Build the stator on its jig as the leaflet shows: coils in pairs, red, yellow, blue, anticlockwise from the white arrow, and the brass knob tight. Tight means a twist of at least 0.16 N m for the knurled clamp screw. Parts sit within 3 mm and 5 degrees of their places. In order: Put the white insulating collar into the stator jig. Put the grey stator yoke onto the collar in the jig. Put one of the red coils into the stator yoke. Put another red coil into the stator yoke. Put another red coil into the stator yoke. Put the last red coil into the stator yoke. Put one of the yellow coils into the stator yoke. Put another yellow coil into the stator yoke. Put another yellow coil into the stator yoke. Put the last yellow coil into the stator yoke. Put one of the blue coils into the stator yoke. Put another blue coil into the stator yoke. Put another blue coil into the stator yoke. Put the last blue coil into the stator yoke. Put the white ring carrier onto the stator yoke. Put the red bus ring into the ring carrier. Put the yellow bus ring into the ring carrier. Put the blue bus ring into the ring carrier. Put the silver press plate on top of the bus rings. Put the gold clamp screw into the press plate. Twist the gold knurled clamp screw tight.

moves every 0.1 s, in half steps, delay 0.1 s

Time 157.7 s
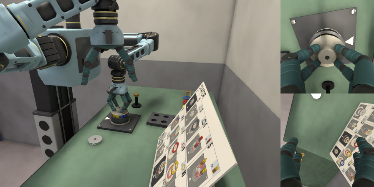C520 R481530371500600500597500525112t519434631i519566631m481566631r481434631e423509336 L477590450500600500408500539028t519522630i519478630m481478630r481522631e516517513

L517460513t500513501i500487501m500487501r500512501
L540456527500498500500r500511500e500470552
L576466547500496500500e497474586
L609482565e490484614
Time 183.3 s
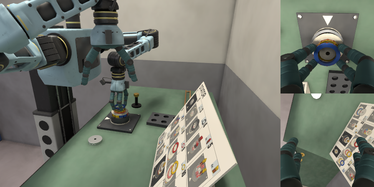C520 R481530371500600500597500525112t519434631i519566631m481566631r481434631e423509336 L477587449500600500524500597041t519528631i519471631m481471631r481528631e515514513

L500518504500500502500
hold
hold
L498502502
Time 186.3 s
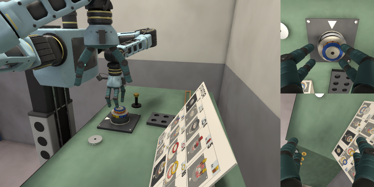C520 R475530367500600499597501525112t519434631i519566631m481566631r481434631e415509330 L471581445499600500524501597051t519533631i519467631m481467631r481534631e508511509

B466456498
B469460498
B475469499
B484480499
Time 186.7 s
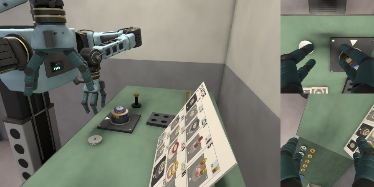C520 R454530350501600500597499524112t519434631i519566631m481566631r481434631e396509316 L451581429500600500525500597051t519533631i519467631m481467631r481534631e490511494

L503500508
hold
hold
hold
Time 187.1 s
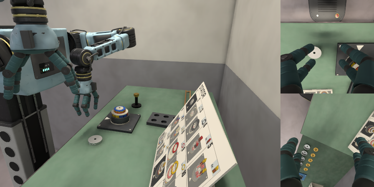C520 R449530347501600500597499524112t519434631i519566631m481566631r481434631e392509312 L446581425500600500525500597051t519533631i519467631m481467631r481534631e485511491

hold
hold
hold
hold
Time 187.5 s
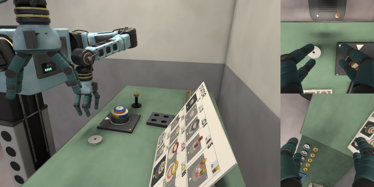C520 R449530347500600500597500524112t519434631i519566631m481566631r481434631e391509312 L447581425500600500525500597051t519533631i519467631m481467631r481534631e485511490

L502502502t499502500i500498500m500498500r500501500
L504508494500498500500t499503500i500497500m500497500r500503500
L508518483500496500500
L521536464500492500500
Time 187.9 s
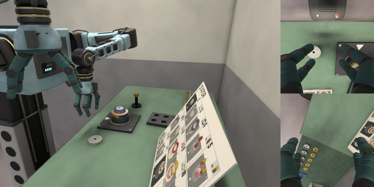C520 R450530347500600500597500524112t519434631i519566631m481566631r481434631e391509312 L447581425500600500525500597053t519535631i519465631m481465631r481534631e485512489

L533556447500488500500
L542572435498486500500
L542578433498486500500
L532570449498488498500
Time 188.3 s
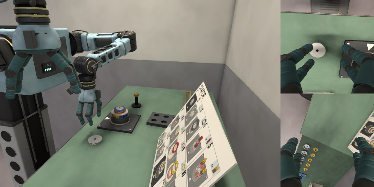C520 R449530347500600500597500524112t519434631i519566631m481566631r481434631e391509312 L451588418499600501520499598056t518536631i519464631m481464631r481536631e485516484

L521554466498492498500
L511532483
L504516494
hold
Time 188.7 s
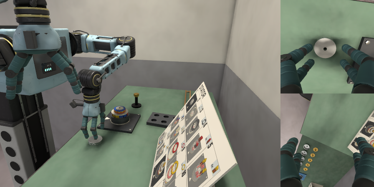C520 R450530347500600500597500524112t519434631i519566631m481566631r481434631e391509312 L456598410500600501515499599056t518536631i519464631m481464631r481536631e484522478

hold
hold
hold
L496512500
L494526497
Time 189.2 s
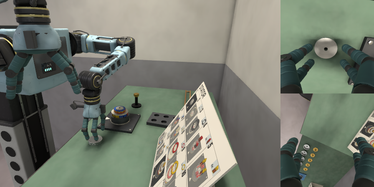C520 R450530347500600500597500524112t519434631i519566631m481566631r481434631e391509312 L456599410500600500514500599056t518536631i519464631m481464631r481536631e484522478

L494536497
L494538497t500494500i500506500m500506500r500494500
L496530500t500498500i500503500m500503500r500497500
L498518502t500493500i500511499m500511499r500489499
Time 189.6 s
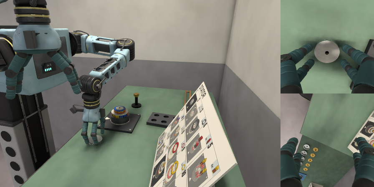C520 R450530347500600500597500524112t519434631i519566631m481566631r481434631e391509312 L456603410500600500514500599056t518536631i519464631m481464631r481536631e483525477

Li500505500m500505500r500495500
Li500505500m500505500r500495500
Lt500499500i500501500m500501500r500499500
Lt500494499i500511498m500512498r500489498
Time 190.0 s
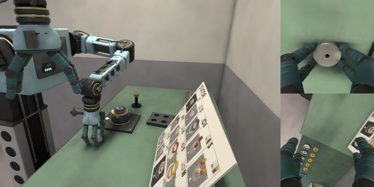C520 R450530347500600500597500524112t519434631i519566631m481566631r481434631e391509312 L455606409500600500514500599041t518529631i519472631m481471631r481529631e483526477

Lt500487497i500521494m500521494r500480494
Lt500484496i500526492m500526492r500475492
L498498502i500524492
L500486504e502484500
L503468510498496500500e505476510
L513442531498488500500
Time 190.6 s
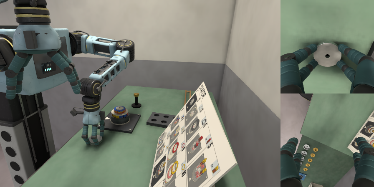C520 R450530347500600500597500524112t519434631i519566631m481566631r481434631e391509312 L455605410500600500514500599039t519528630i519473630m481473631r481528630e483526477

L527418555500480500500
R498498504 L543404586500470500500
L557404611502460500500
L565414630502452500500
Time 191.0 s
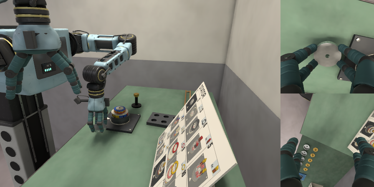C520 R450530347500600500597500524112t519434631i519566631m481566631r481434631e391509312 L459595416500600499505501600039t519528630i519473630m481473631r481528630e485519486

L570432640502448500500e480456661
L571456638502448500500
L563480628502454500500
L548500598502464500500
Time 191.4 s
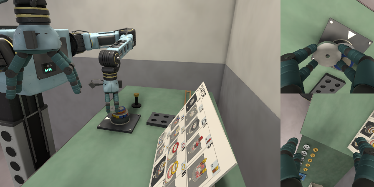C520 R449530347500600500597500524112t519434631i519566631m481566631r481434631e391510312 L472583439500600499476501597039t519528630i519473630m481473631r481528630e484512511

L532514567502476500500
L517514538502486500500
hold
L501504506
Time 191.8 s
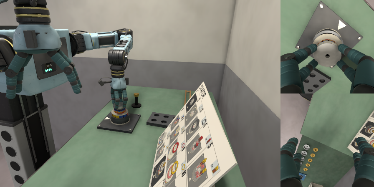C520 R450530347500600500597500524112t519434631i519566631m481566631r481434631e391510312 L477584450500600499463501593039t519528630i519473630m481473631r481528630e479513524

hold
hold
hold
L500502500
L502504498
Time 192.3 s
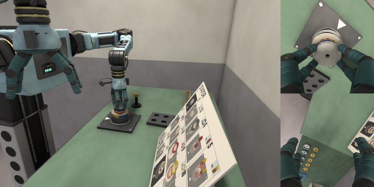C520 R450530347500600500597500524112t519434631i519566631m481566631r481434631e391510312 L477585450500600500463500593039t519528630i519473630m481473631r481528630e479513525

L502510498
L500512500
hold
hold
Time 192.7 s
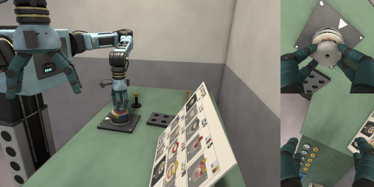C520 R450530347500600500597500524112t519434631i519566631m481566631r481434631e391510312 L478586449500600500463500593039t519528630i519473630m481473631r481528630e479514524

L498502502
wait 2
Lt500489498i500518495m500518495r500482495
L498498502t500496500i500506499m500506499r500494499
Lt500501500i500499500m500499500r500501500
Lt500503500i500497500m500497500r500503500
Lt500505500i500495500m500495500r500505500
Lt500506500i500493500m500493500r500506500
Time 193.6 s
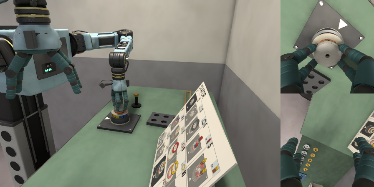C520 R450530347500600500597500524112t519434631i519566631m481566631r481434631e391510312 L477587449500600500463500593043t519530631i519471631m481471631r481530631e479514524

hold
Lt500502500m500496500
L500496502m500499500r500501500
L500486502
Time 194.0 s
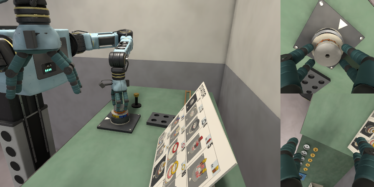C520 R449530347500600500597500524112t519434631i519566631m481566631r481434631e391510312 L477587449500600500463500593055t519536631i519465631m481465631r481535631e479514524

L499472506500494500500t500494500i500506500m500506500r500494500
L503460516500474500500t500488500i500512500m500512500r500488500
L509456531500450500500t500488500m500512500
L516464550500422500500t500499500i500503500m500503500r500497500e472486546
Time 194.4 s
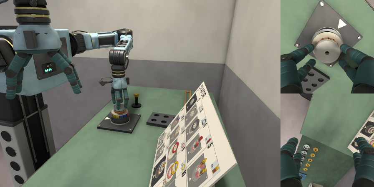C520 R450530347500600500597500524112t519434631i519566631m481566631r481434631e391510312 L478584450500600500461500592050t519533631i519466631m481467631r481534631e478513525

L521478562500400500500t500494499i500511498m500511498r500489498e465494555
L524490570500388500500t500499500i500502500m500503500r500498500e459498561
L526496572500382500500t500491498i500511497m500512497r500489497e455504562
L526498572500380500500t500499501i500500501m500499501r500500501e453506558
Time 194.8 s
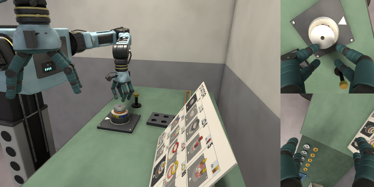C520 R449530347500600500597500524112t519434631i519566631m481566631r481434631e391509312 L481579458500600499422500562029t519523630i519478630m481479630r481522630e473511534

L526500572502380500500t500496499i500507498m500507498r500493498
L524502572502378500500t500502502i500497502m500496502r500503502
L526500574502378500500t500501501
L526500574500378500500t500502501
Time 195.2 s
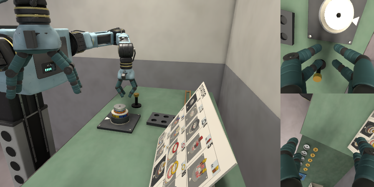C520 R450530347500600500597500524112t519434631i519566631m481566631r481434631e391509312 L485579470500600500400500501022t519520630i519482630m481483630r481518629e466513543

L526500574500380500500
L524502574500380500500m500499500
L524502572502380500500
L526502572502378500500
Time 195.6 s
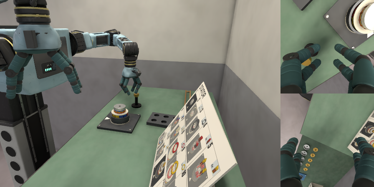C520 R450530347500600500597500524112t519434631i519566631m481566631r481434631e391509312 L490579481500600499421499439027t519522631i519479631m481479631r481521631e457515551

L526502572502380500500
L524506568502386500500
L521510562500398500500
L514516547500422500500
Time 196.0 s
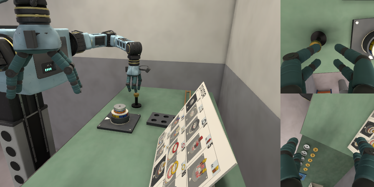C520 R450530347500600500597500524112t519434631i519566631m481566631r481434631e391509312 L494580493500600500474499403027t519522631i519478631m481478631r481521631e450517555

L509520533500448500500
L504516518502470500500
L501510508
hold
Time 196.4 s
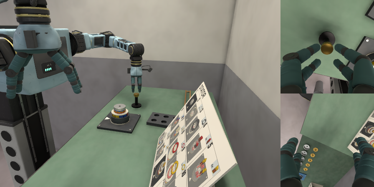C520 R450530347500600500597500524112t519434631i519566631m481566631r481434631e391509312 L496582499500600499510499400027t519522631i519478631m481478631r481521631e447518557

hold
hold
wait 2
L498498498
hold
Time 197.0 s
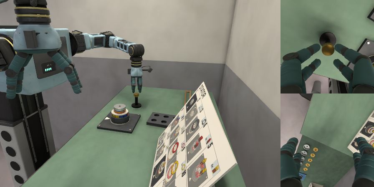C520 R450530347500600500597500524112t519434631i519566631m481566631r481434631e391509312 L496583499500600500512500401027t519522631i519478631m481478631r481521631e447518557

hold
hold
L498498500
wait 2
L498512500
L498526500
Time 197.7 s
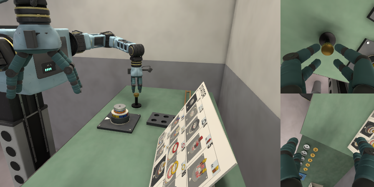C520 R450530347500600500597500524112t519434631i519566631m481566631r481434631e391509312 L496583499500600500512500401027t519522631i519478631m481478631r481521631e447518557

L500538500
L500540500500500498500t500495500i500506500m500505500r500495500
L498530500
L498518500t500495500m500505500r500495500
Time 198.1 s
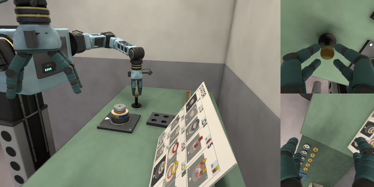C520 R450530347500600500597500524112t519434631i519566631m481566631r481434631e391509312 L497588499500600500512500401026t519521631i519479631m481479631r481521631e448519556

Lt500495500i500506500m500505500r500495500
Lt500495500i500506500m500505500r500495500
Lt500495500i500506500m500505500r500495500
Lt500495500i500506500m500506500r500495500
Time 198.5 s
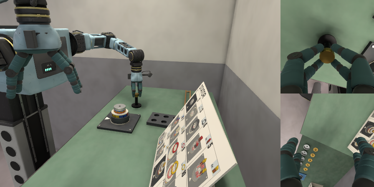C520 R450530347500600500597500524112t519434631i519566631m481566631r481434631e391509312 L497590499500600500512500401012t519514631i519486631m481485631r481515631e448519556

Lt500495500i500506500m500501500r500500499
Lt500499499i500507499r500500499
L498498500t500497499i500506498m500506498r500494498
L498486500t500492496i500513493m500516493r500484494
